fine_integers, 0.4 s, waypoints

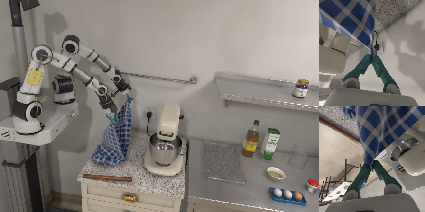R 442 -1 340, 41 1 -91, 44 87 21, 2. L 444 323 339, 39 32 -86, -50 86 10, 2. Camera 766 -1158 1005, -7 90 -42, 99 12 10
44200,-70,34011,6903,26454,1630,231,44424,32335,33945,-6544,25653,3056,182

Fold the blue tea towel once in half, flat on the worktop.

44198,-98,37745,6906,26450,1630,0,44392,32291,37782,-6537,25648,3040,0
